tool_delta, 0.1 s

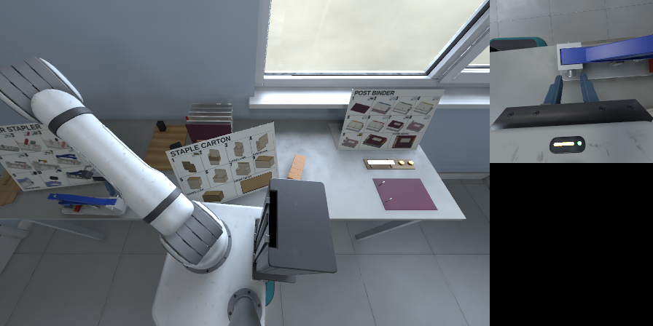R -544 730 308, -1 87 -50, -100 0 2, 30. Base. Head -85 58. Camera 793, 0 85 53, 100 0 0

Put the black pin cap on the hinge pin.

R501498481500500500500 B500500500
